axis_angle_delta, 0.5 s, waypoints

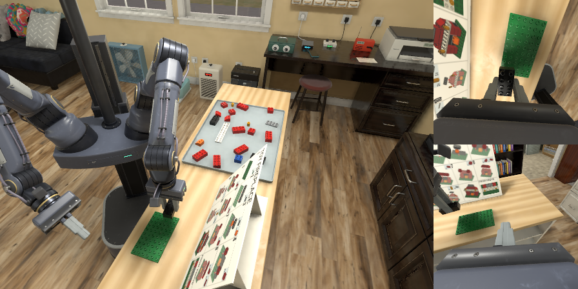R 578 -46 127, 61 59 -53, 69 -72 0, 0. L 527 199 88, -1 0 -100, -49 -87 0, 31. Base. Camera 1012 210 765, -72 22 -66, 29 96 0

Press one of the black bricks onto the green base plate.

right position: 0.0 0.0 0.0; gripper: 0.1
left position: 3.0 -2.6 -4.1; rotation: 0.01 -0.08 -1.00 5.9; gripper: 0.0
base: 0.0 0.0 0.0
